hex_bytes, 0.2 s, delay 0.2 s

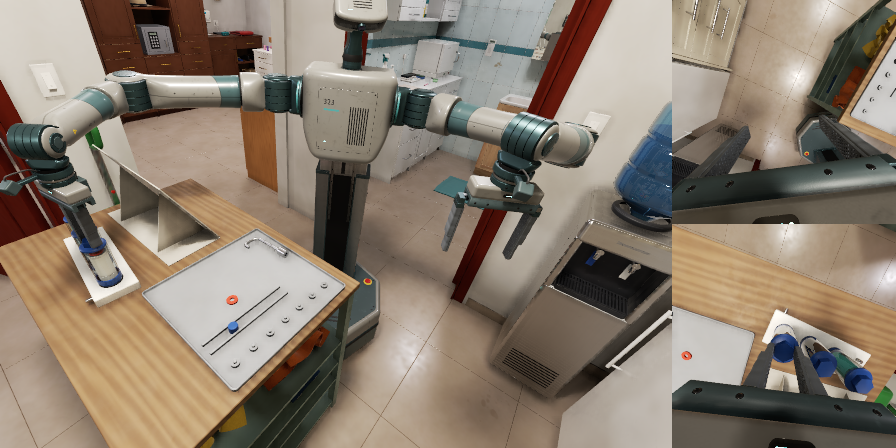R -589 544 604, 0 100 0, -89 0 46, 37. L 350 429 520, 0 100 0, -99 0 11, 128. Base. Camera 727, 5 60 80, 100 -8 0

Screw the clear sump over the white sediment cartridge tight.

8067FE8007F8809973C05800800800800800800000800800800
